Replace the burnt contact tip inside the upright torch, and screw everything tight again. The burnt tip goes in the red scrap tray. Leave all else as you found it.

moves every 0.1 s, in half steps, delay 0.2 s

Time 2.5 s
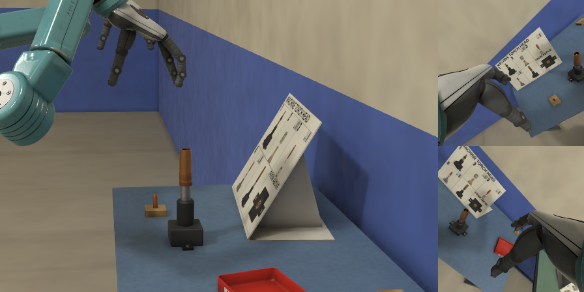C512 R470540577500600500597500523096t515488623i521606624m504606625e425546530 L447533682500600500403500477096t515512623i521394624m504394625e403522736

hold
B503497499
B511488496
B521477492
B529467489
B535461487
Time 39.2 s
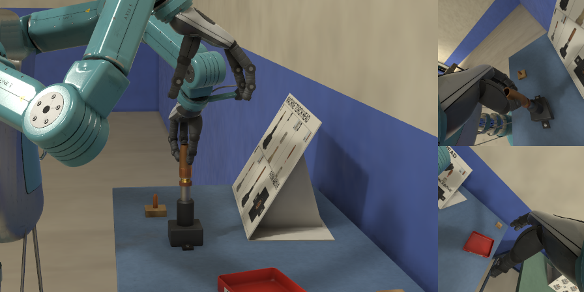C512 R500540542500600500599500516096t515488623i524605624m506606625e452546498 L486586625501600500550500413019t515471624i524437625m506437624e451515649

Rt500509501i500487501m500491500 L498478501
Rt500511501i500486501m500488500 L501462502t502480493i499509497m500509496
Rt500512500i500488500m500488500 L501450502
Rt500511500i500489500m500488500 L501438502500508500500t503477491i498511496m499511495e499478513
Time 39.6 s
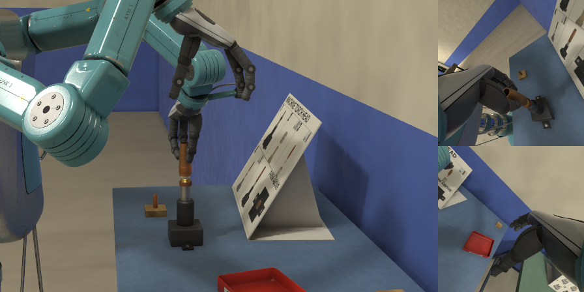C512 R500540542500600500599500515089t515494624i524596626m506600625e452546498 L486583625500600500550500413019t515471624i523437625m506437624e451513649

Rt500512500i500489500m500488500 L501416506500530500500t503474490i498513495m499512494e498466531
R498502505500502500500t500514500i500489500m500488500 L499412522501552502500t504471489i497515495m499514494e496458558
R493506520500510500500t500512500i500488500m500488500e503490501 L489438550501568502500t504470487i497516494m500515493e502468597
R491510536500518500500t500511500i500495500m500488500e507482501 L478472572500574500500t504469487i497516494e500474622
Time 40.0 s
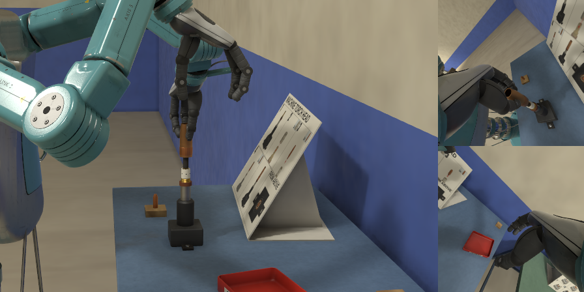C512 R500540542500600500599500515057t515510624i524580626m506583625e452546498 L486566627500600500531500405018t515470624i524437625m506437624e450505656

R490514554500528500500t500508500i500495500m500495500e513466505 L477490588500578500500t504470487m499514493e483466633
R488520575500538500500t500502500m500495500e521444515 L472498599500584500500e464466641
R483524588500546500500t500503500e531420526 L470504604501588502500t504472489i497515495m499514494e451478651
R482526595500550500500t500504499i500497499m500496499e538402543 L472506603501586502500e438494650
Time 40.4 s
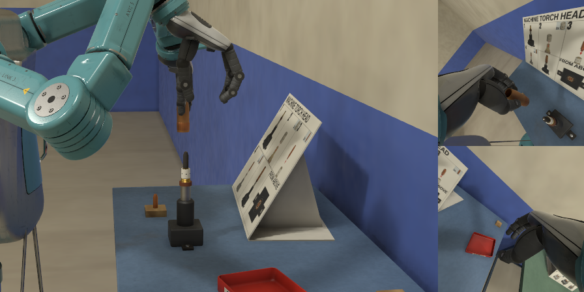C512 R498542551500600500600500499038t515520624i524573626m506574625e455539500 L482562642501600500481500402018t515469624i524436625m506437624e446499685

R482528595501552502500t499500500i500499500m500499500e539396562 L475506600501584502500t503473490m500513494e421510651
R483528594503552501500t500501500e541400587 L475504600501584502500t503474490i498515495e396526655
R487528597502554499500e540410609 L475500604501586502500t503475490i498514495m500512494e368544654
R488528599499554498500e534424627 L473500605501586502500t503476491
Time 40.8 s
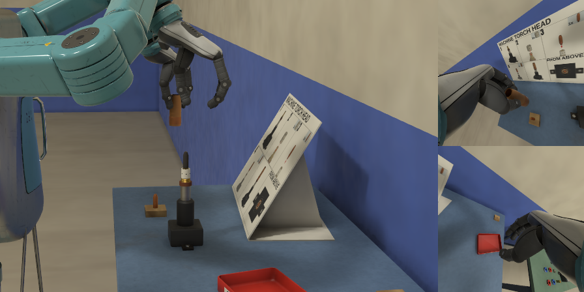C512 R494549573499600500591501459034t515522624i524571625m506571625e463518513 L476563666500600500421500438018t515469624i524436625m506437624e429500717

R485526593500552500500e525444624 L473502600501582502500m500511495
R485526587502548499500e513458623 L475502595500578500500m500512495
R483524588502548499500e502464623 L477502590500574500500
R482522590500550500500e489462628 L481500588500572500500
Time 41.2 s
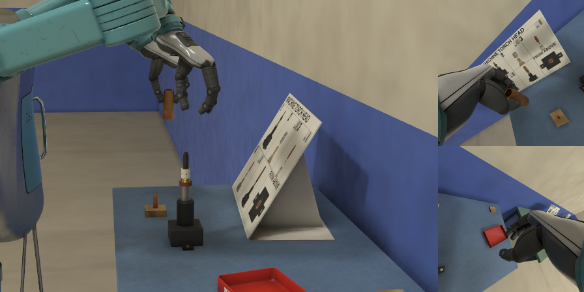C512 R491555594500600500569500428034t515522624i524571626m506571625e468505540 L470564687500600500400500495018t515470624i524436625m506437624e397516741

R482526595500552500500e477468636 L486500584500566500500
R485536602502560499500e481512640 L489500566502554499500
R488552599502566499500e489560633 L495500544502538499500
R493578570502566499500 L500500520502520499500
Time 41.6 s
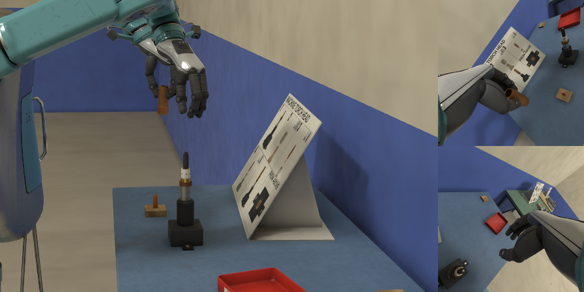C512 R488559611500600499541499409034t515522624i524571626m506571625e465501569 L467564703500600500407500536018t515470624i524436625m507437624e381526745

R497592538502560499500
R497586514500544500500e493548540
R498572505500526500500e486514534
R501552502501512497500e491504519
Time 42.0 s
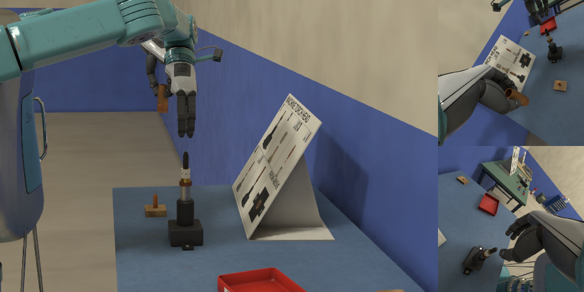C512 R486576624499600500496500400034t515522624i524571626m506571625e464516585 L467564706501600500412500548018t515470624i524436625m507437624e380527745

R500536500e499508507
R499518498e502506504
R499506498 L500500500
hold
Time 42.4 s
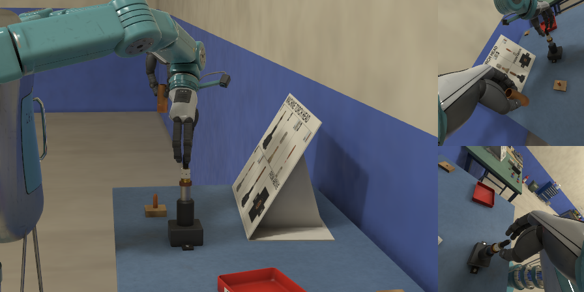C512 R486586624500600499487500401034t515522624i524571626m506571625e462517588 L467564706500600500412500548018t515470624i524436625m507437624e380527745

hold
Rt500504500i500495500m500496500
Rt500505500i500494500m500495500
Ri500494500m500495500
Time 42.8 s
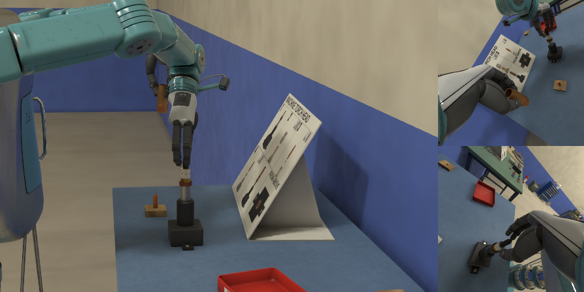C512 R486587624500600500488500401034t515522624i524571626m506571625e463517588 L467564707500600501412500548018t515470624i524436625m507437624e380527745

Rt500504500i500494500m500495500
Rt500504500i500494500m500495500
Rt500504500i500494500m500495500
Rt500504500i500494500m500495500
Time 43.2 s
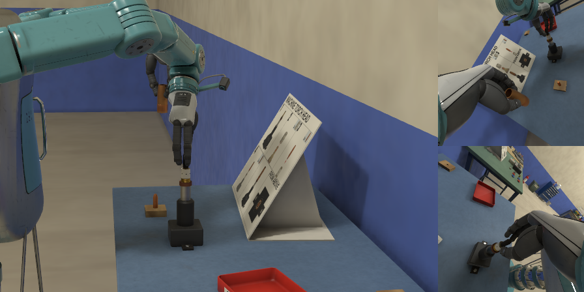C512 R486586624500600500488500401020t515528624i524562626m506564625e463517588 L467564707500600501412500548018t515470624i524436625m507437624e380527745

Rt500504500i500495500m500495500
Rt500504500m500495500
Rt500504500
Rt500504500
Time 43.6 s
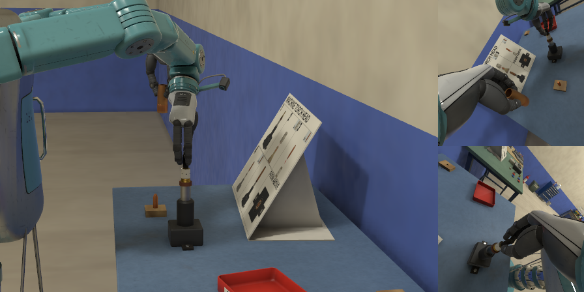C512 R486586624500600500488500401010t515532624i524557626m506559626e463517588 L467564707500600501412500548018t515470624i524436625m507437624e380527745

Rt500501499i500497499
Rt500505498i499495498m500498498
Rt500505498m500497498 Lt502477492i498513496m499512494
R500500500500492500500t500506499
R500500500501468502500m500499500e509502485
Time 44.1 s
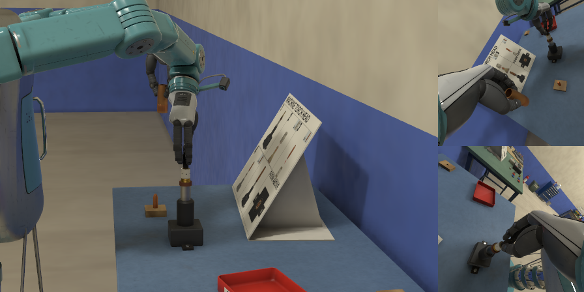C512 R486586624500600500488500401005t515535624i524555625m506555624e463517588 L467564707500600501412500548018t515470624i524436625m507437624e380527745

R500500500501442502500t501506498i499496499m500499500e519508468
R500502500500418500500t501507497i499495498m500498499e528522453
R500502500500402500500t500509497i498494498m500497499e533534440 Lt503475491
R500500500500394500500t499510497i498493498e533540429
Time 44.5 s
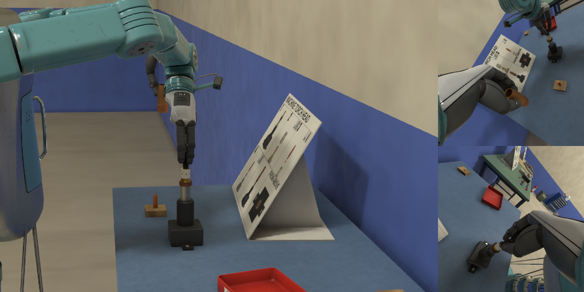C512 R486587625500600500518500402003t516536624i524555625m506554624e466519582 L467564707500600500412500548018t515470624i524437625m506437624e380527745

R500500500502394499500t499510497i498492497m500497499
R500500500502394499500t498511497i498491497e517482428
R502500499500394500500t496510496i498490496
R503500501500394500500
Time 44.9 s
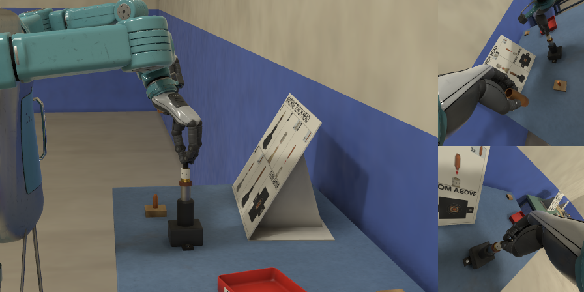C512 R486587625500600500581500442000t519538623i524555626m506551623e472522567 L467564706500600500412500548018t515470624i524437625m506437624e380527745

R503500501500394500500t494508497m500502501
R501500502501394502500t497509497i498492497m500501500
R502498504501394502500e495498406
R502498504501394502500
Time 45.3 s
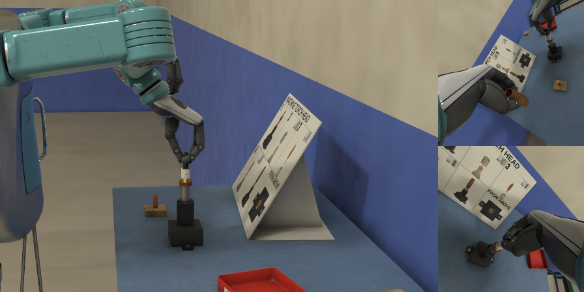C512 R485587624500600500597500526000t521540623i524555626m505548622e473520548 L467564706500600500412500548018t515470624i524437625m506437624e380527745

R502498504500398500500
R502498506500410500500e491494458
R501498506501420502500
R501498506501426502500
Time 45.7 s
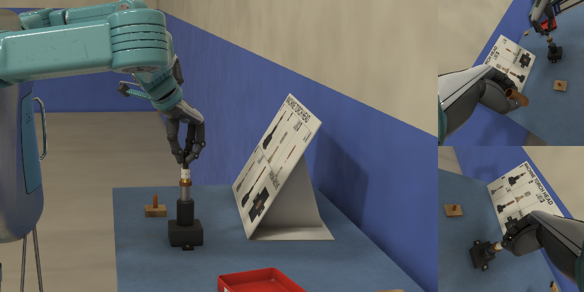C512 R486587624500600499560501580000t520540623i524555625m505549622e471519533 L467564706500600501412500548018t515470624i524437625m506437624e380527745

R501498506503430501500
R501498506503430501500e507558501
R501498506501424502500e510582518
R501498506499412503500
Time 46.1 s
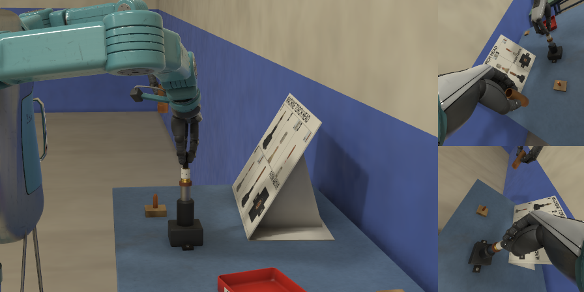C512 R486587624501600500510500599000t520539623i524554625m505549622e472525531 L467564706500600501412500548018t515470624i524437625m506437624e380527745

R498498505499400503500
R498500505501394502500
R497500503501392502500
R497500503499392503500e500500617
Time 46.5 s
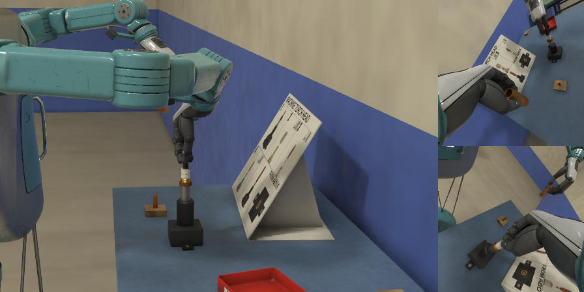C512 R486587624501600499446501584000t520539623i524554625m505549622e474537544 L467564706500600501412500548018t515470624i524437625m506437624e380527745

R497500503499392503500
R497500503498394501500e481482623
R495500504498400501500
R496500502498416501500
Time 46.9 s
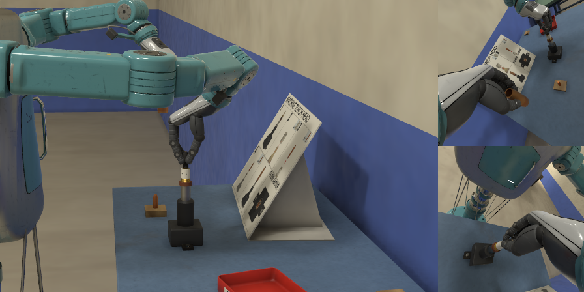C512 R487587624500600501402500521000t520540623i524554625m505549622e472536568 L467564707500600501412500548018t515470624i524437625m506437624e380527745

R496500502498438501500
R496500502498468501500
hold
hold
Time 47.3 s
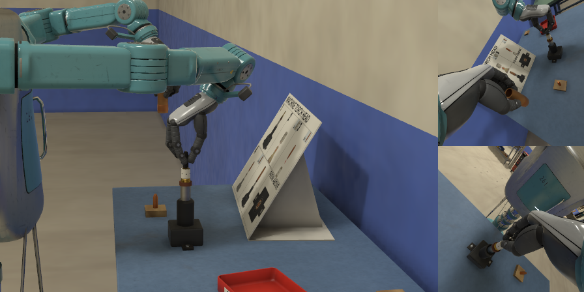C512 R487587625500600501406500466000t520539623i524554625m505549622e468534581 L467564707500600501412500548018t515470624i524437625m506437624e380527745

R496500500498502501500
R496500500498504501500t496505498i498496498m501504501
R496500502500510500500t495496500i499504500m501511503
R496500500501518502500t495489501i500511500m501516503 Li497514495m500512494
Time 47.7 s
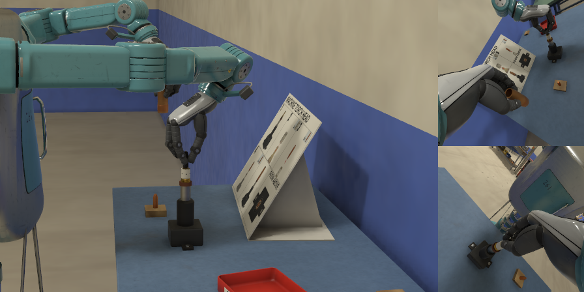C512 R487587625500600500406500466000t520539623i524554625m505549622e467534581 L467564707500600501412500548018t515470624i524437625m506437624e380527745

R496500500499536503500t495488501i501511500m501517504
R498500501498556501500t497489501i500510500m501512502e518502451
R502500499500578500500t499495501i499504500m500504501
R501500497501596502500t500499500i499501500
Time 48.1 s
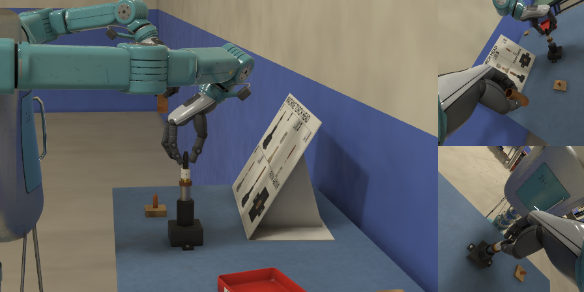C512 R486587625500600500401500485020t516529624i525565625m506565625e470535575 L467564707500600500412500548018t515470624i524437625m507437624e380527745

R498498496501606502500e519506381
R497496499501608502500
R498498501501606502500e500492387
R500500500503606501500
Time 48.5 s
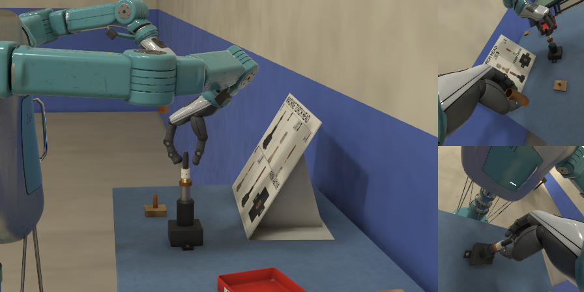C512 R486587624501600499415501552025t515527624i524567625m506567626e474536552 L467564706501600500412500548018t515470624i524437625m507437624e380527745

R500498500503604501500
R498498501503600501500e487448434
R498498501503590501500
R498498501503578501500e490430487
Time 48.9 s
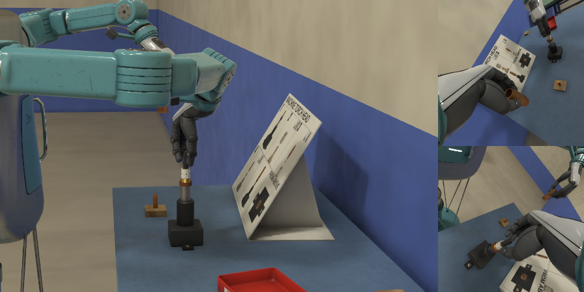C512 R486587624500600499474501597025t515527624i524567625m506567626e472530534 L467564706500600500412500548018t515470624i524437625m507437624e380527745

R500500500501572502500e494452501
R498502501498574501500e500500500
R498502501500578500500e506538504
R503498501502586499500
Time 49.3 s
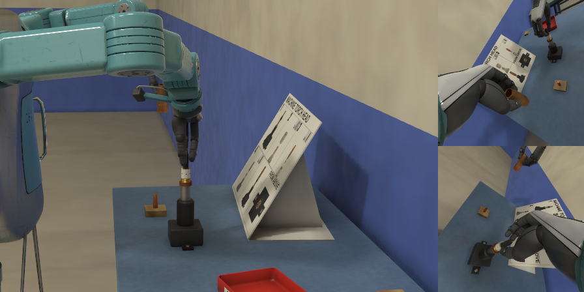C512 R486587624500600499531501595025t515527624i524567625m506567626e471521532 L467564707500600500412500548018t515470624i524437625m507437624e380527745

R503498501502596499500
R501498502499602498500
R501498502499606498500
R503500501499606498500e506500595
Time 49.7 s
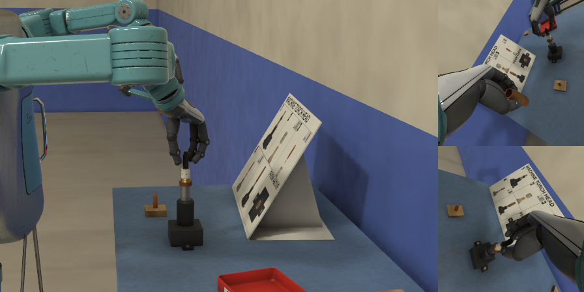C512 R486587625499600500583501556025t515527624i524567625m506567626e473526540 L467564706500600501412500548018t515470624i524437625m507437624e380527745

R500502500498606501500e499494600
R499502498498606501500e493496596
R499500498498606501500e484478600
R500500500498606501500
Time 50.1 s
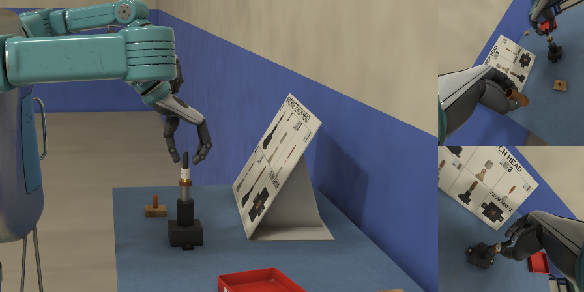C512 R486587625499600501598501483025t515527624i524567625m506567626e473526560 L467564707500600501412500548018t515470624i524437625m507437624e380527745

R499498503497606499500e481514578
R498502501498604501500e480520571
R500502500498604501500e477502560
R500502500500596500500e479494552
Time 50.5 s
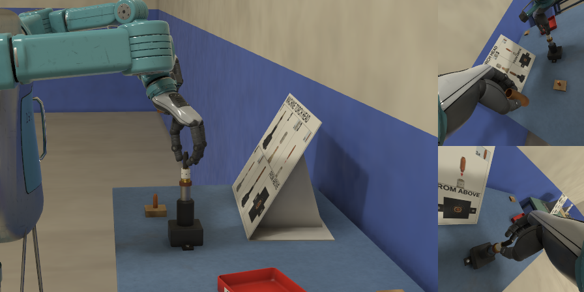C512 R486587625500600500558500418025t515527624i524567625m506567626e469527576 L467564707500600501412500548018t515470624i524437625m507437624e380527745

R498500501499572498500e483490536
R497500499498550501500e476456536
R500500500500534500500e473442533
R503496501502518499500
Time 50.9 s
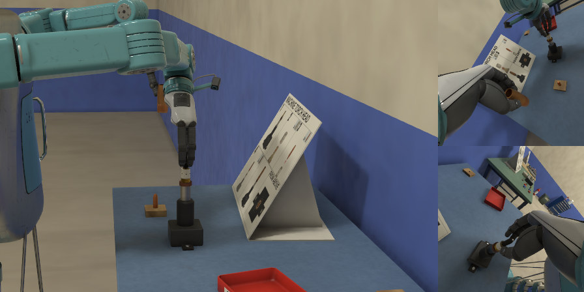C512 R486587625499600500499500400025t515527624i524567625m506567626e465523586 L467564707500600501412500548018t515470624i524437625m507437624e380527745

hold
R501500497500500500500
hold
hold
